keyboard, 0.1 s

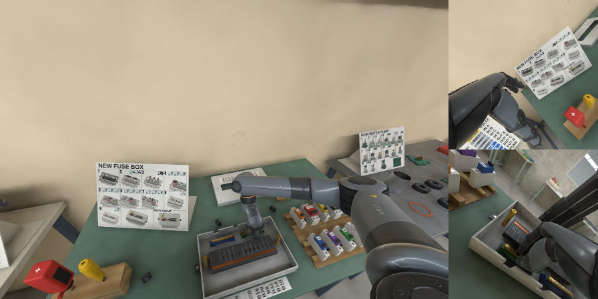R 126 650 339, -3 100 -1, 26 0 -97, 3, tips 17 37 123, 24 56 125, 6 56 125, -13 41 62. L -545 305 164, 0 100 0, -1 0 -100, 96, tips 17 13 122, 29 -106 123, 6 -107 125, -18 -107 121. Base. Head -14 34. Camera 1528, 0 56 83, 100 0 0

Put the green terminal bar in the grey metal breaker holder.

R> x3 thumb 0 1 0 index 0 -2 0
